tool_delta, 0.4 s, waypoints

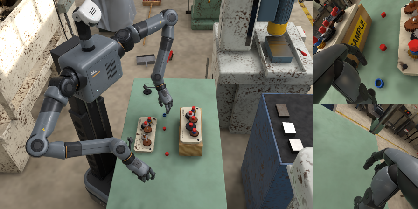R -129 1241 762, 0 100 0, 88 0 -47, 43, tips 17 6 120, 27 87 121, 6 44 75, -13 40 67. L -14 1297 1278, 0 100 0, -55 0 83, 36, tips 17 -10 113, 27 -82 114, 6 -44 74, -13 -40 66. Base. Camera 1358, -4 70 71, 100 5 0

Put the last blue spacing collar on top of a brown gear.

R500500500501500500499t500500500i500500500m500500499r500500500 L501500513500500500491t500491495i499508495m500500500r500500499 B500500500
